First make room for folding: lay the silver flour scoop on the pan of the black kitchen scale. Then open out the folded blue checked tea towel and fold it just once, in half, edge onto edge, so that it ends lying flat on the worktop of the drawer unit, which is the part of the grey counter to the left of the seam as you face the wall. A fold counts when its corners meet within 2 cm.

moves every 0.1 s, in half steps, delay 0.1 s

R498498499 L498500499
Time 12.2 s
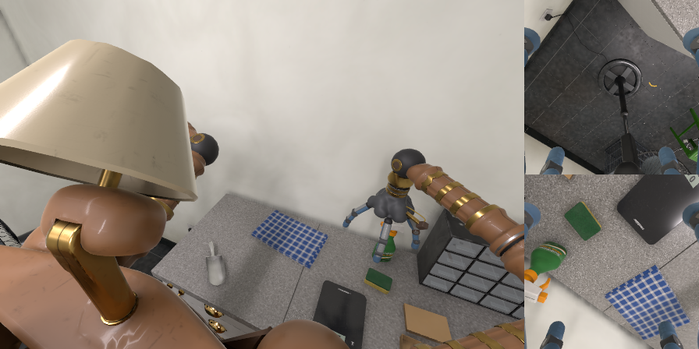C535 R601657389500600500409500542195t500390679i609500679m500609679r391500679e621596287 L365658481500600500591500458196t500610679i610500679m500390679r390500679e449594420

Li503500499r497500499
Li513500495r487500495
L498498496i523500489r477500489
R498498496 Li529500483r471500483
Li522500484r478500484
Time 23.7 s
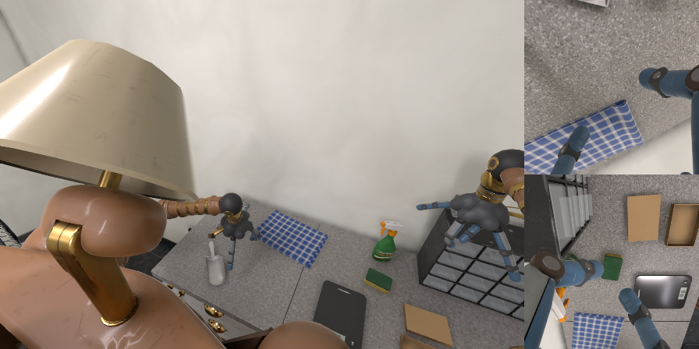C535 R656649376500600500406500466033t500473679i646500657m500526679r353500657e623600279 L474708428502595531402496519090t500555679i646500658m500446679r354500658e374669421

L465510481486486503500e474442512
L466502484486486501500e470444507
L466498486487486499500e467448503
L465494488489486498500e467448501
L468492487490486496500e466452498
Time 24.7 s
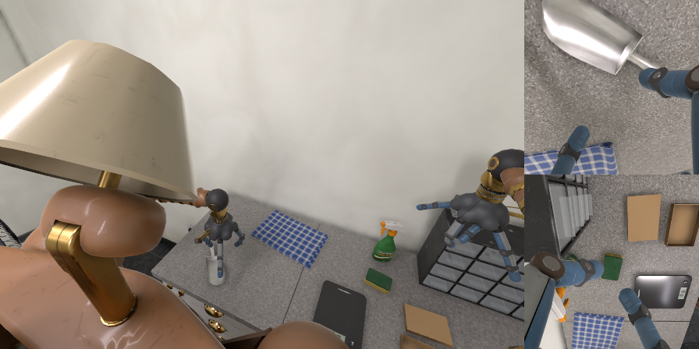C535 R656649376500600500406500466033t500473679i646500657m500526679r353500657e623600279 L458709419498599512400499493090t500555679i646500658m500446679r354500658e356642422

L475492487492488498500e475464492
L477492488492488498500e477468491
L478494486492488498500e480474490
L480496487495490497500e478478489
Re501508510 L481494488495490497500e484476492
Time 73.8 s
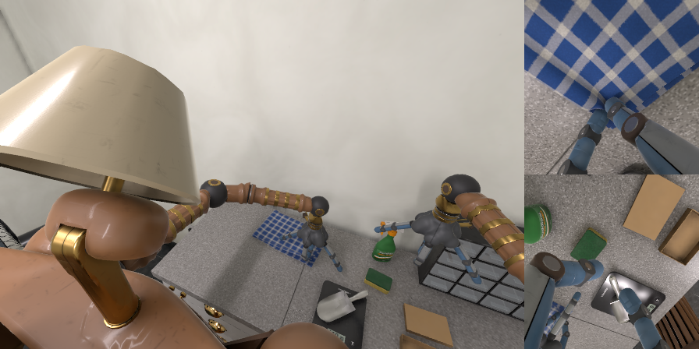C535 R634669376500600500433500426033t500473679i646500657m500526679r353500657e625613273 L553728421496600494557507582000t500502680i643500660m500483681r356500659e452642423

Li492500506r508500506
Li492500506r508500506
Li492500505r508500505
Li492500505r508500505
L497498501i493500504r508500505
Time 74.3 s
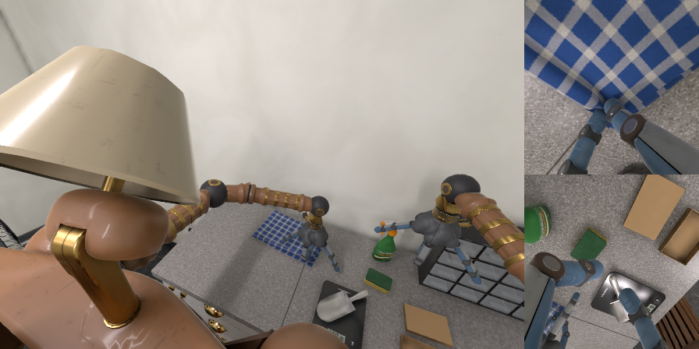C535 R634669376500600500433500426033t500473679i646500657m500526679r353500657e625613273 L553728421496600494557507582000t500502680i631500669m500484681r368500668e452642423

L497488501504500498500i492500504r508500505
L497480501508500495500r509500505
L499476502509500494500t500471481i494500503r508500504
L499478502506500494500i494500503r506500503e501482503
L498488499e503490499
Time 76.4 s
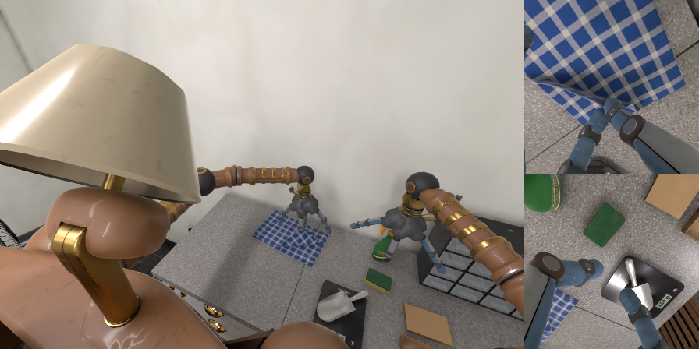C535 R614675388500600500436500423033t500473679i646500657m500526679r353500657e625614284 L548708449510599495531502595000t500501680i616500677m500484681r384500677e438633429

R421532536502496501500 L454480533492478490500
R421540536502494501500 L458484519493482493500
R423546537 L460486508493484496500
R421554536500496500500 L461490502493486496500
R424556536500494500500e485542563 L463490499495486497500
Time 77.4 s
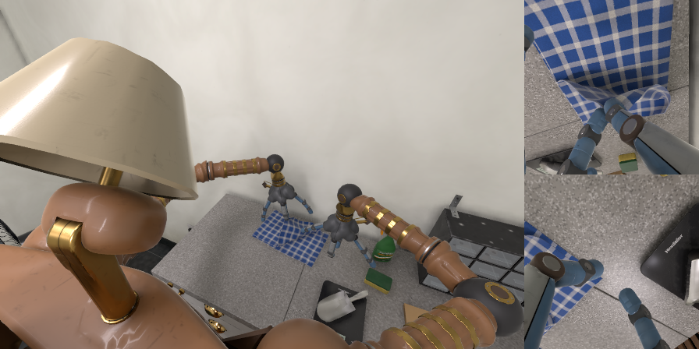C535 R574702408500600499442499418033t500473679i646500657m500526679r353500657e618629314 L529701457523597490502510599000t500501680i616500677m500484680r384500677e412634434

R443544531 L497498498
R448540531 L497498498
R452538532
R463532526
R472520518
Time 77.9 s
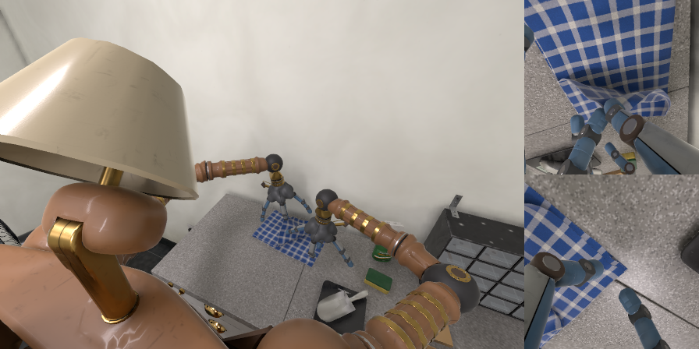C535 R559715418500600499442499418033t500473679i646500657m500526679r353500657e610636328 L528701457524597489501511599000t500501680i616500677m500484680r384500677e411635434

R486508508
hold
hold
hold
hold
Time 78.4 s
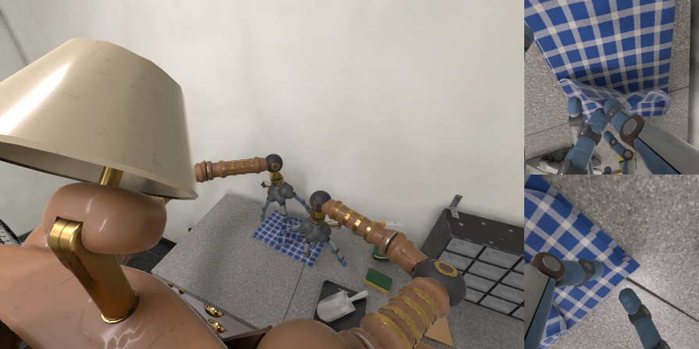C535 R555718420500600500442500418033t500473679i646500657m500526679r353500657e608637331 L528701457524597489501511599000t500501680i616500677m500484680r384500677e411634434

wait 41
Rt500502500i501500499m500503500r499500499
Rt500509501i502500498m500507499r498500498
hold
Rt500509500i501500499m500507500r499500499
Rm500509501
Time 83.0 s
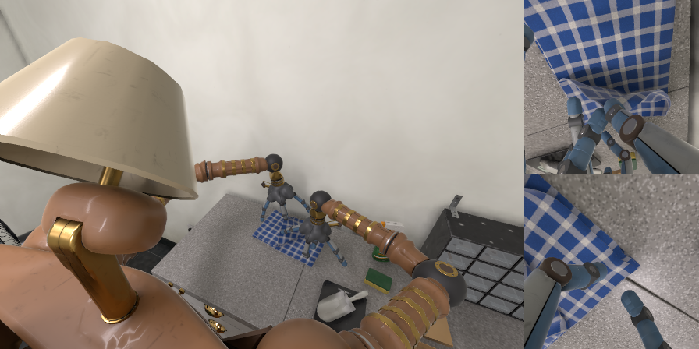C535 R555718420500600500442500418031t500481680i648500655m500531678r352500655e608637331 L528701457524597489501511599000t500501680i616500677m501484680r384500677e411635434

Rm500509501
hold
hold
hold
hold
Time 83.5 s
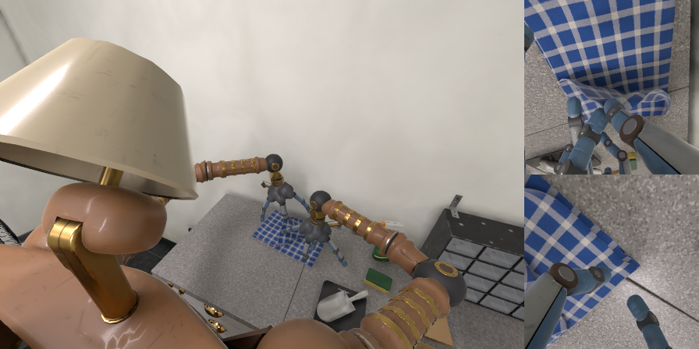C535 R555718420500600500442500418037t500486679i648500655m500542679r352500655e608637331 L528701457524597489501511599000t500501680i616500677m501484680r384500677e411635434

R502510504
R506524509
R508534510497500501500
R508538510
R505532508
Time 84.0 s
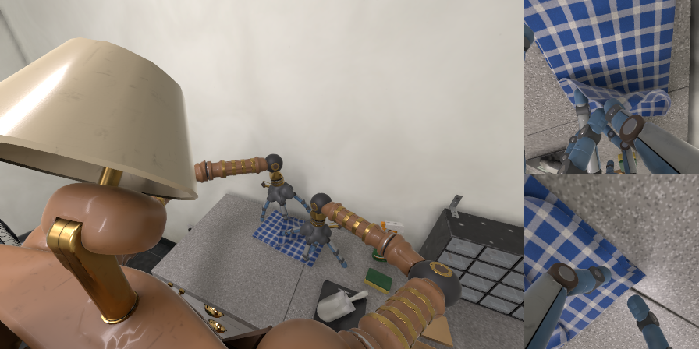C535 R557724422499600498443498418037t500486679i648500655m500542679r352500655e607640332 L528701457524597489501511599000t500501680i616500677m501484680r384500677e411635434

R502522501
R498514496
R498508496
R498504499
hold
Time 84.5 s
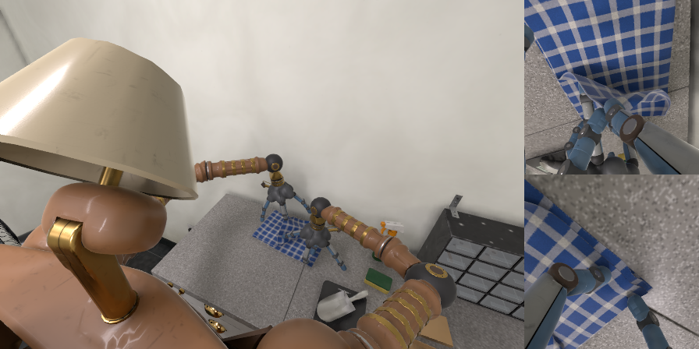C535 R558729423499600499443498418037t500486679i648500655m500542679r352500655e606643333 L528701457524597489501511599000t500501680i616500677m501484680r384500677e411634434

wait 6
Rm500493500
hold
Rm500494500
hold
hold
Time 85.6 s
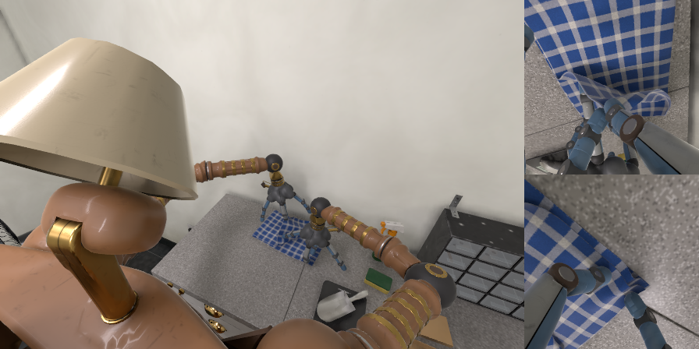C535 R558729423499600499443498418030t500486679i648500655m500536679r352500655e606643333 L528701457524597489501511599000t500501680i616500677m501484680r384500677e411635434

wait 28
R499488497
R499478497
R503476499500510500500
R506482499499522502500
R508490498499530502500
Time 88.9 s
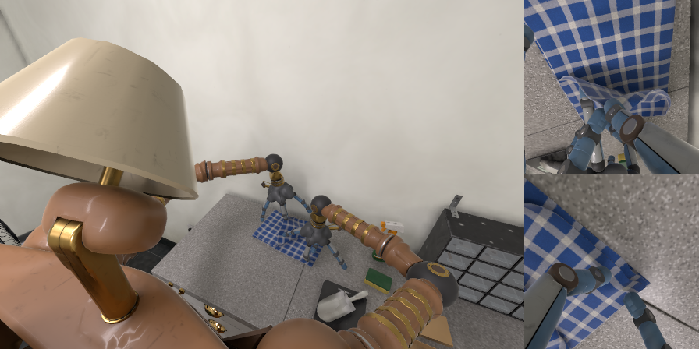C535 R558726423499600499440499420030t500486679i648500655m500535679r352500655e607641332 L528701457524597489501511599000t500501680i616500677m501484680r384500677e411635434

R508494498499534502500
R510498499499534502500
R510500499499534502500
R508504498499534502500
R508508498500532500500
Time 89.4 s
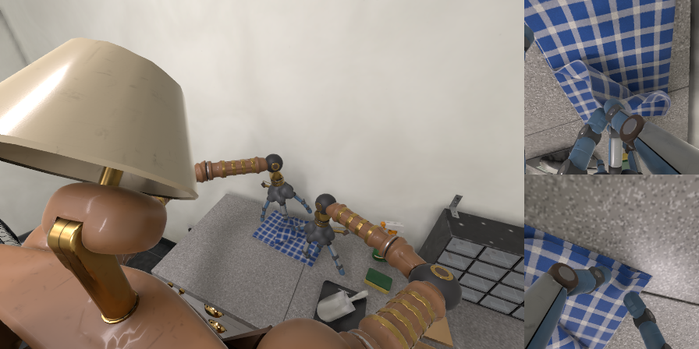C535 R561725423497600498418496443030t500486679i648500655m500535679r352500655e608642331 L528701457524597489501511599000t500501680i616500677m501484680r384500677e411635434

R506514499500522500500
R501518498500510500500
R499516497
R498510499
R498504499500500500500
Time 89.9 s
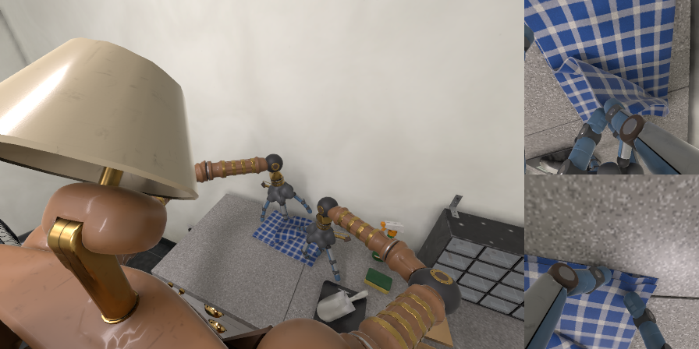C535 R562729423496600498410496458030t500486679i648500655m500535679r352500655e608645330 L528701457524597489501511599000t500501680i616500677m501484680r384500677e411635434

hold
hold
R498502499
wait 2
Rm500507500
Rm500507499
Rm500508499
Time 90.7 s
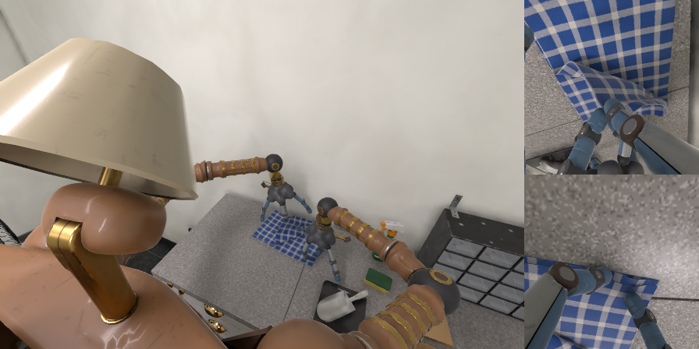C535 R562730423496600498409496458031t500487678i648500655m500538679r352500655e608645330 L528701457524597489501511599000t500501680i616500677m501484680r384500677e411635434

Rm500509500
Rm500511501
Rm500511501
Rm500511501
Rm500511500
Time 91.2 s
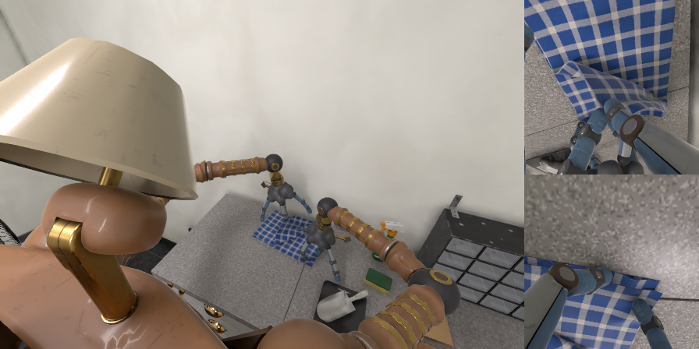C535 R562730423496600498409496458045t500487678i648500655m500552679r352500655e608645330 L528701457524597489501511599000t500501680i616500677m501484680r384500677e411635434

Rm500509500
hold
hold
hold
hold
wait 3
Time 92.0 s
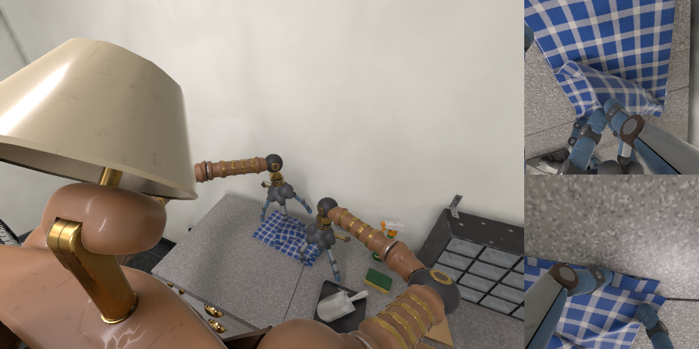C535 R562730423496600498409496458055t500487678i648500655m500562679r352500655e608645330 L528701457524597489501511599000t500501680i616500677m501484680r384500677e411635434

hold
hold
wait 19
R497502498501500498500
R497502498502500497500
hold
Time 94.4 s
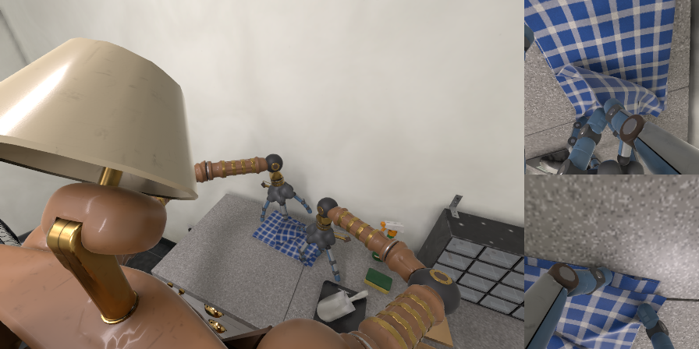C535 R562730423497600499409497458055t500487678i648500655m500562679r352500655e608645330 L528701457524597489501511599000t500501680i616500677m501484680r384500677e411635434

hold
Rm500511500
Rm500514500
Rm500514500
hold
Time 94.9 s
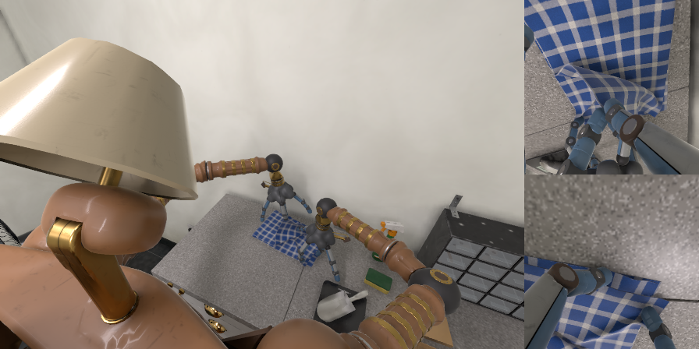C535 R562730423498600499409498458065t500487678i648500655m500572679r352500655e608645330 L528701457524597489501511599000t500501680i616500677m501484680r384500677e411635434

hold
hold
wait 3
R497502498502500497500
R495504497501500494500
hold
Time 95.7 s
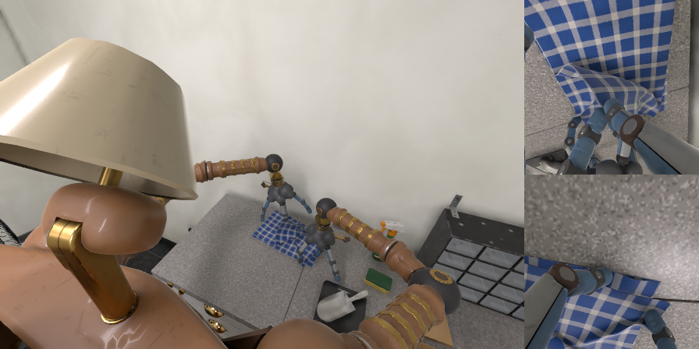C535 R562730423499600500409499458070t500487678i648500655m500577679r352500655e608644330 L528701457524597489501511599000t500501680i616500677m501484680r384500677e411635434

R498502496501498498500
hold
hold
hold
R498504499
hold
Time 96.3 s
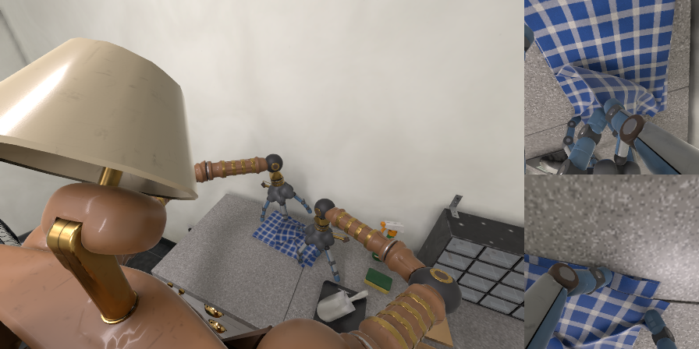C535 R562730423500600501409501458070t500487678i648500655m500577678r352500655e608644330 L528701457524597489501511599000t500501680i616500677m501484680r384500677e411635434

hold
R498496496504500490500
R491490495508500484500
R478492486507496485500
R466496479502492492500e495500509
R458498477500488496500e492510509
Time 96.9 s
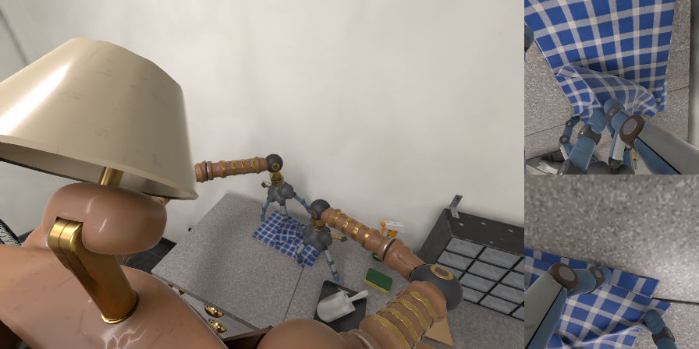C535 R561728422508600504410509457071t500486679i648500655m500576678r352500655e608641331 L528701457524597489501511599000t500501680i616500677m501484680r384500677e411635434

R457500478501486498500e491508511
R459500479501486498500
R464500482501486498500
R469500486500488500500
R477500488500490500500
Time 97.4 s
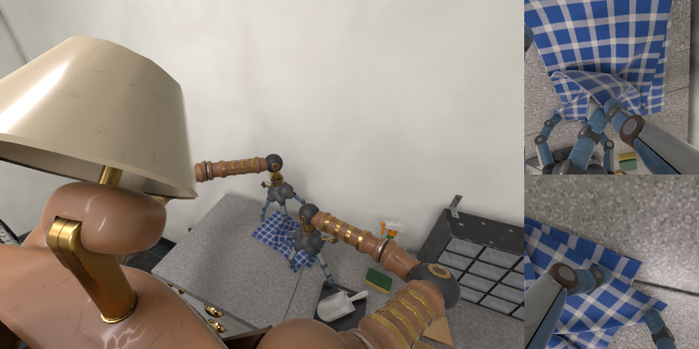C535 R550728417509599506416511447070t500486679i648500655m500576678r352500655e607642331 L528701457524597489501511599000t500501680i616500677m501484680r384500677e411634434

R486500492
hold
hold
hold
hold
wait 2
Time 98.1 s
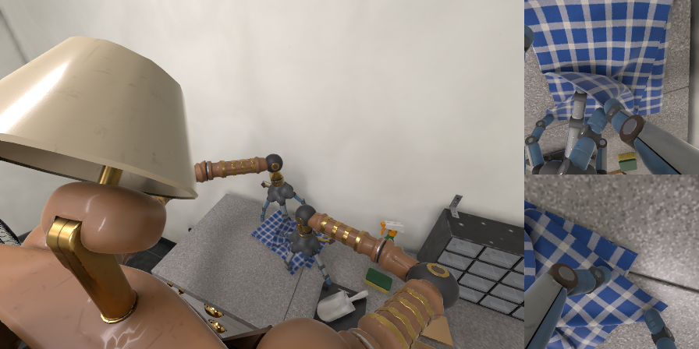C535 R547728416508599506418510443070t500486679i648500655m500576678r352500655e607642332 L528701457524597489501511599000t500501680i616500677m501484680r384500677e411634434

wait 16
R498498499
R498492499
R498486499
R498482499
R499484497
R499490497
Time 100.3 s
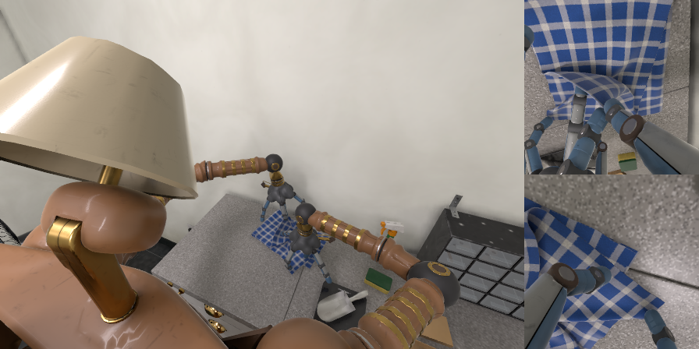C535 R547725416508599506419511443072t500486679i648500655m500577679r352500655e607641332 L528701457524597489501511599000t500501680i616500677m501484680r384500677e411634434

hold
hold
R493498496497498501500t500490500i498500502m500497500r502500502
R487498490494496501500t500487500m500492500
R482496487494494501500m500488500
R479496485493492500500m500488500
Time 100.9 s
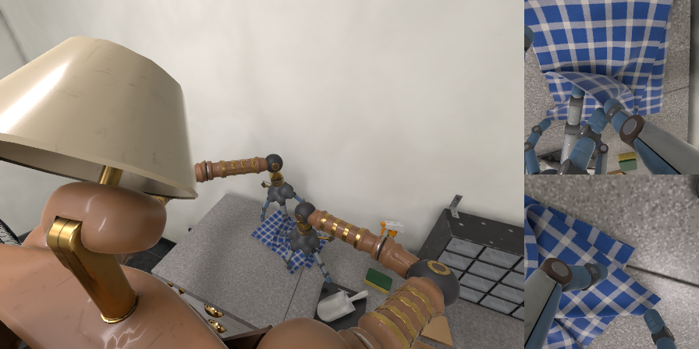C535 R546725415508600504419509442077t500478679i647500656m500574679r353500656e607640333 L528701457524597489501511599000t500501680i616500677m501484680r384500677e411634434

R479496485492490502500t500499500m500488500
R477498484492490502500m500488500
R477498484492492502500m500488500
R479498485493492503500m500488500
R482498487493494503500m500488500
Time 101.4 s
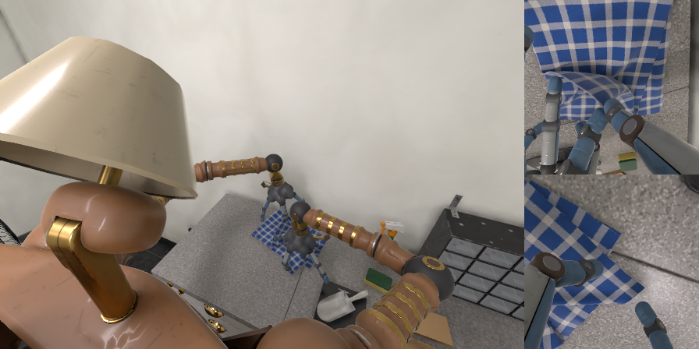C535 R540724411506600498424504435063t500473679i646500657m500555679r354500657e605639335 L528701457524597489501511599000t500501680i616500677m501484680r384500677e411634434

R487498490496496502500m500488500
R493498493497498501500m500488500
Rm500488500
Rm500488500
Rt500502499i499500501m500497499r501500501
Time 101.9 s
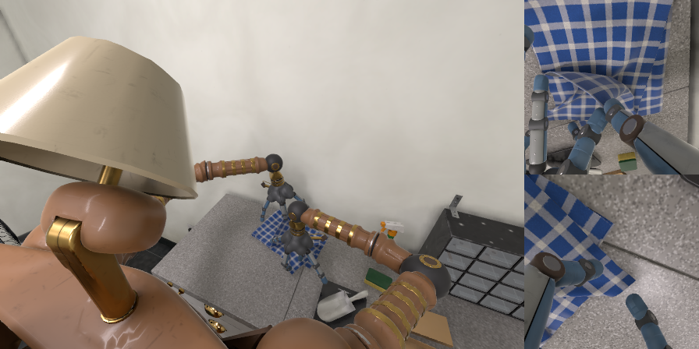C535 R538724409505600495427500432045t500473679i646500657m500537679r354500657e604640337 L528701457524597489501511599000t500501680i616500677m501484680r384500677e411634434

Rt500510495i495500504m500488494r505500504
Rt500499500i499500500m500496500r501500500
Rt500497502i501500499m500499502r499500499
Rm500501503
R498500499t500503499i501500500m500495498r499500500
